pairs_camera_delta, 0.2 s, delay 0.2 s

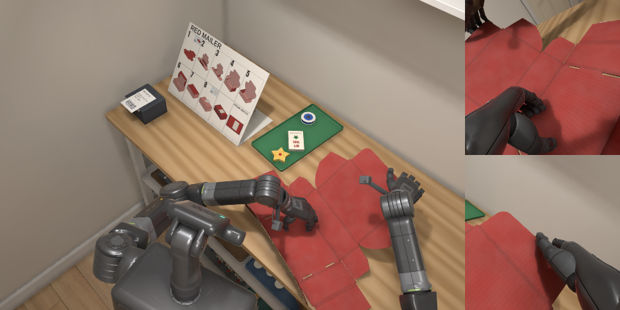R 475 124 1293, 4 40 92, 66 -70 28, 0, tips 64 96 79, 23 81 105, 5 84 111, -13 78 106, -32 69 91. L 206 231 1380, 0 63 78, -100 3 -2, 52, tips 15 -14 126, 21 -80 127, 4 -81 126, -13 -82 123, -28 -84 109. Base. Camera 2045, -1 -63 -78

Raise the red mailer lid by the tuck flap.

R: position x=-1 y=+0 z=-1 rotation rx=+0.1 ry=+0.0 rz=+0.0 thumb thumb_x=-1 thumb_y=+0 thumb_z=+0 index index_x=+0 index_y=+0 index_z=+0 middle middle_x=+0 middle_y=+0 middle_z=+0 ring ring_x=+0 ring_y=+1 ring_z=+0 little little_x=+0 little_y=+0 little_z=+0 | L: position x=-43 y=-60 z=+34 rotation rx=+0.1 ry=-0.1 rz=+0.0 grip=+44 thumb thumb_x=+0 thumb_y=+24 thumb_z=-2 index index_x=+0 index_y=-24 index_z=-3 middle middle_x=+0 middle_y=-24 middle_z=-1 ring ring_x=+0 ring_y=-23 ring_z=-1 little little_x=+0 little_y=-20 little_z=-7 | base forward=+0 left=+0 turn_left=+0.0
